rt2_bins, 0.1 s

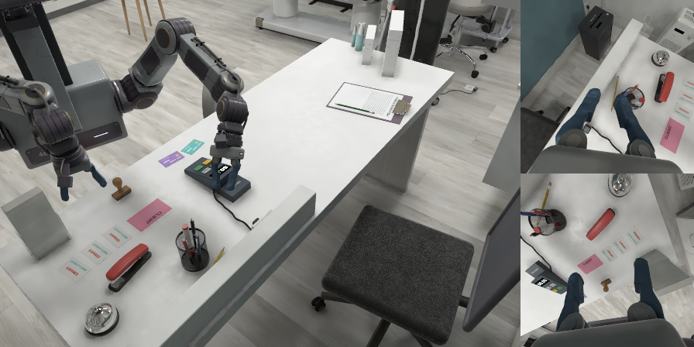R 367 -19 316, 0 0 -100, 0 -100 0, 72. L 510 277 293, 49 -46 -74, -77 -63 -12, 20. Base. Camera 1182 27 962, -66 34 -67, 50 87 -4

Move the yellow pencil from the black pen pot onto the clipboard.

0 128 128 128 128 128 128 0 121 130 111 128 134 128 184 128 128 128
